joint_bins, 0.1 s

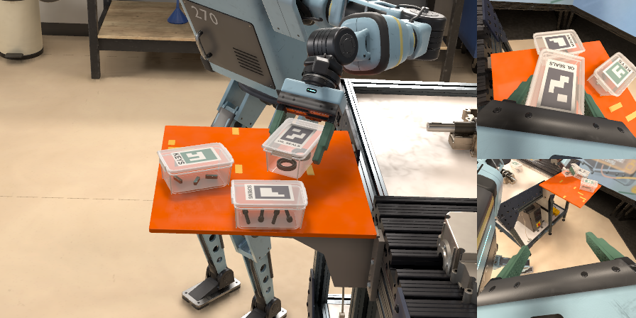R joints 103 27 -29 132 -83 88 4, 341 -34 1204, 15 80 -58, 96 1 26, 110. L joints -3 92 39 94 -108 56 28, 549 636 1060, 70 23 -68, 32 -95 0, 77. Torso joints 405. Camera 1505 1403 1724, -63 -60 -49, -70 71 4

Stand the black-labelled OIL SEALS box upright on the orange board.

128 128 128 128 128 128 128 255 132 129 131 128 141 131 112 161 128
